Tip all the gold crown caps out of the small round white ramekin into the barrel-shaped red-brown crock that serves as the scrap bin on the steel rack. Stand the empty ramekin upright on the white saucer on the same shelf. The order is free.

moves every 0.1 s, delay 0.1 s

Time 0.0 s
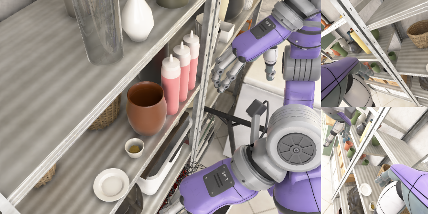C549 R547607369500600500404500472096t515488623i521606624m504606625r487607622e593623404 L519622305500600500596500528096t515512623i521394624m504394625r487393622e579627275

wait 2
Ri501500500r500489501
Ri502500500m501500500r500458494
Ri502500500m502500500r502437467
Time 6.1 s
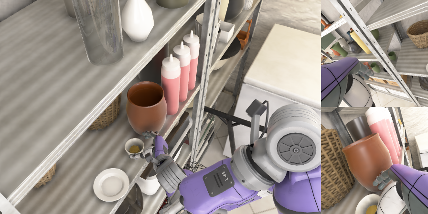C549 R481713397425555537544500590082t515498624i523596626m506595625r490540566e547750361 L519622305500600500596500528096t515512623i521394624m504394625r487393622e579627275

R491514504
R494509502
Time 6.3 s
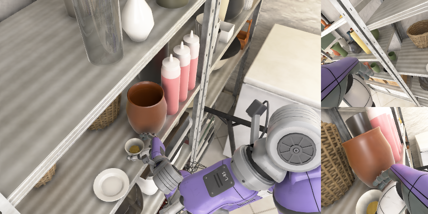C549 R478717398425555537544500590082t515498624i523596626m506595625r490540566e548751361 L519622305500600500596500528096t515512623i521394624m504394625r487393622e579627275

R497506502
hold
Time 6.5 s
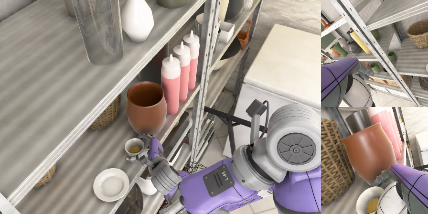C549 R478717398425555537544500590082t515498624i523596626m506595625r490540566e549751361 L519622305500600500596500528096t515512623i521394624m504394625r487393622e579627275

hold
Rt500503500i500498500m500497500
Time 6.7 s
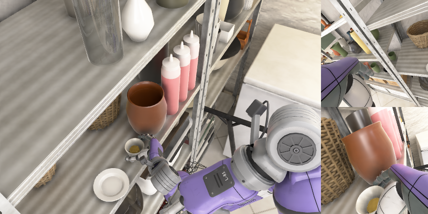C549 R478718398425555537544500590082t515498624i523596626m506595625r490540566e549751361 L519622305500600500596500528096t515512623i521394624m504394625r487393622e579627275

Rt500505500i500496500m500495500
Rt500505500
Rt500505500i500496500m500495500
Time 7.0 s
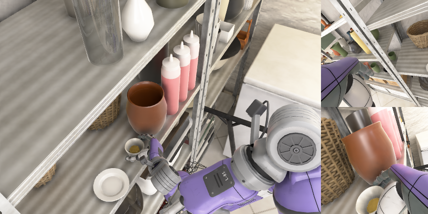C549 R478718398425555537544500590076t515502624i523593626m506592625r490540566e549751361 L519622305500600500596500528096t515512623i521394624m504394625r487393622e579627275

Rt500505500i500496500m500495500
Rt500505500i500496500m501495500
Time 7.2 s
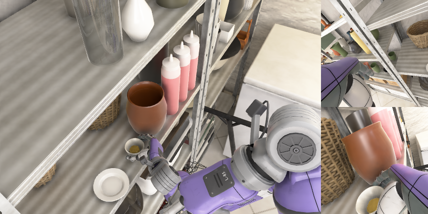C549 R478718398425555537544500590071t515504624i523591626m506589625r490540566e549751361 L519622305500600500596500528096t515512623i521394624m504394625r487393622e579627275

Rt500505500i500496500m501495500
Rt500505500i500496500m500495500
